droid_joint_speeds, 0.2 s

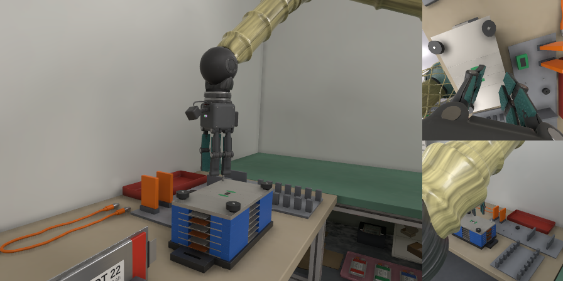R joints 116 15 40 96 -61 -49 18, 764 -32 986, 0 0 -100, 65 -76 0, 40. Torso joints 775. Base. Camera 596 612 1130, 27 -96 -13, -96 -27 3

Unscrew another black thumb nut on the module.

[0.09, -0.32, 0.00, 0.14, 0.11, 0.18, 0.81, 0.64, -0.002, 0.000, 0.000, 0.00]
